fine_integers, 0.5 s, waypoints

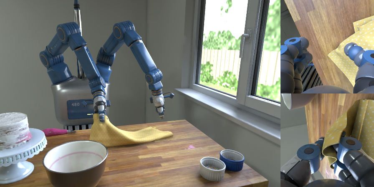R 551 95 134, 79 2 -61, -61 -1 -79, 0, tips 0 -5 117, 17 10 120, -17 9 120. L 438 437 101, -9 25 -96, 95 -26 -15, 55, tips 0 40 116, 15 -38 117, -15 -38 117. Camera 1453 34 469, -94 26 -23, 26 96 1
55135,9459,13446,-16874,16618,-8077,0,0,-519,11667,1656,978,12038,-1656,890,12002,43758,43720,10054,-23091,-17293,-1148,5534,0,3981,11586,1533,-3823,11747,-1548,-3803,11750

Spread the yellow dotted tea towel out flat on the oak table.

55138,9456,13446,-16874,16619,-8077,0,0,8,11342,1496,493,11834,-1478,470,11851,43756,43719,10054,-23091,-17293,-1148,5577,0,3990,11581,1517,-3895,11764,-1558,-3816,11743
